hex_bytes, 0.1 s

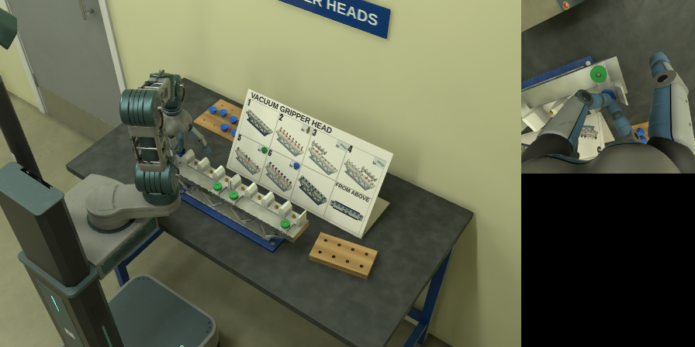R -316 1418 1525, 1 100 1, 21 -1 98, 0, tips 0 -6 156, 97 0 156, 0 6 157, -97 0 156. Base. Camera 1579, -2 71 70, 100 3 0

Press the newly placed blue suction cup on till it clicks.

800800800800800800FFF800800800800800800800800800800800800800800800
